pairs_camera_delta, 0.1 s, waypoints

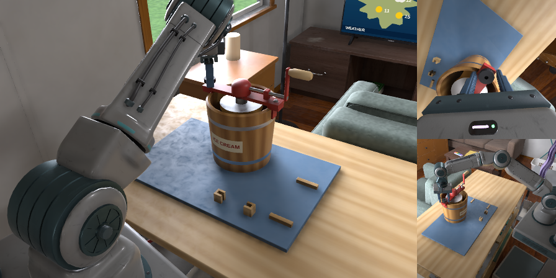R 4 -173 1085, 5 83 56, -4 -56 83, 45. Base. Camera 705, -5 -83 -56

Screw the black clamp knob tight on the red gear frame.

position x=+0 y=+0 z=+0 rotation rx=-0.3 ry=-4.7 rz=-3.2 | base forward=+0 left=+0 turn_left=+0.0
